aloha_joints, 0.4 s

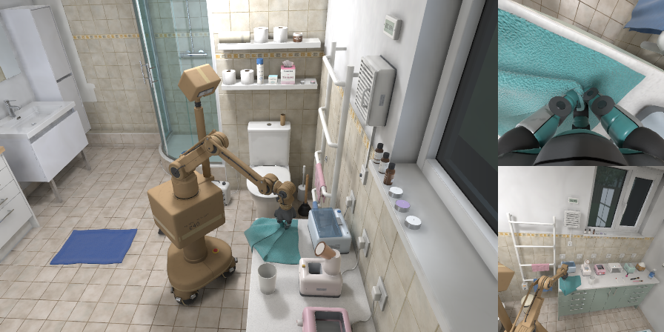R joints -17 50 116 0 90 -20, 681 194 24, 0 -1 -100, 80 60 0, 2, tips 0 -9 119, 12 7 121, -10 6 120. Torso joints 23. Camera 1516 -714 1164, -65 54 -54, 65 76 -4
[-0.291, 0.877, 2.033, -0.005, 1.574, -0.355, 0.02, 0.000, -0.009, 0.119, 0.012, 0.007, 0.121, -0.010, 0.006, 0.120, 0.023]

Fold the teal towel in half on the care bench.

[-0.286, 0.865, 2.007, -0.003, 1.575, -0.363, 0.07, 0.000, 0.012, 0.102, -0.015, -0.008, 0.095, 0.014, -0.008, 0.095, 0.023]
